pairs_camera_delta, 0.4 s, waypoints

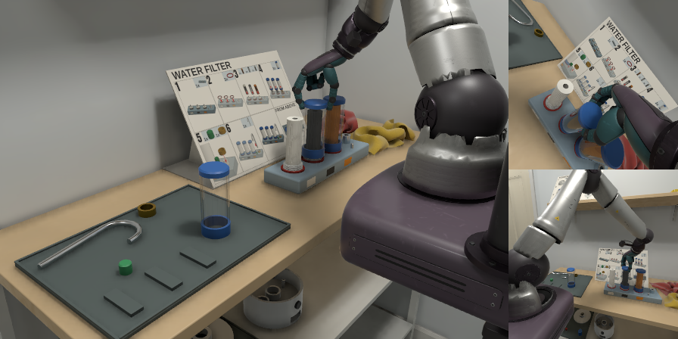R 151 -161 1143, 0 92 39, -96 -11 25, 49, tips 15 14 124, 24 79 125, 6 78 125, -9 40 61, -21 40 55. Base. Camera 484, 0 -92 -39

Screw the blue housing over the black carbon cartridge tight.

position x=+0 y=+0 z=-1 rotation rx=+0.2 ry=+46.8 rz=+19.9 grip=-15 thumb thumb_x=+3 thumb_y=+36 thumb_z=-10 index index_x=-2 index_y=-18 index_z=-3 middle middle_x=+0 middle_y=-18 middle_z=-5 ring ring_x=+0 ring_y=+0 ring_z=-3 little little_x=+0 little_y=+0 little_z=-2 | base forward=+0 left=+0 turn_left=+0.0
